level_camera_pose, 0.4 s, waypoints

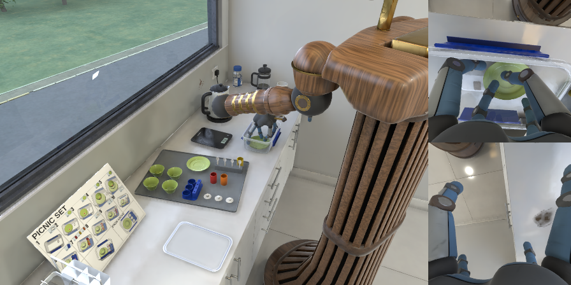R 541 982 1734, -1 100 -2, -18 2 98, 195, tips 0 -110 179, 146 0 158, 0 110 179, -146 0 157. L 275 1050 1539, 0 100 0, 44 0 -90, 12, tips 0 17 179, 52 0 179, 0 -15 179, -102 0 179. Base. Camera 1102, -1 57 82, 100 2 0
R635746684499600498482502598195t500500500i500500500m500500500r500500500 L569763635500600500544500410012t500500500i500500500m500500500r500500500 B500500500

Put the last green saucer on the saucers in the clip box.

Rt500499500i499500500r501500501 L567742635500600500544500410012r500499500
